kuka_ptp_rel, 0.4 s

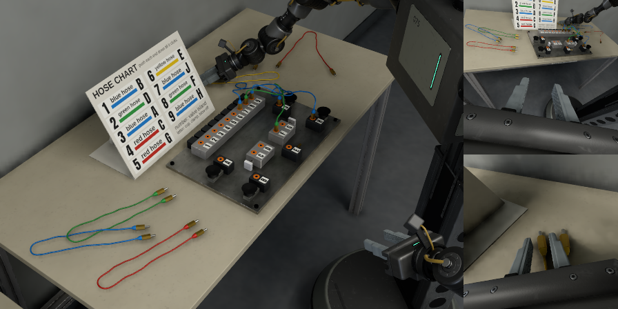R joints 53 59 -118 57 31 -3 -75, 598 -618 23, 87 0 -50, -1 -100 0, 28. L joints 129 101 -123 111 -58 44 -133, 386 436 329, 30 -81 -50, -94 -34 0, 40. Torso joints 871. Base. Camera 825 1119 1232, -14 -73 -67, -98 18 1

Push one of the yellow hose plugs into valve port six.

R: PTP_REL {A1 -1.25, A2 -1.61, A3 0.61, A4 -3.12, A5 0.25, A6 1.07, A7 1.07}
R: GRIP(0.5)
L: PTP_REL {A1 0.00, A2 -0.12, A3 -0.11, A4 -0.02, A5 0.15, A6 -0.03, A7 0.10}
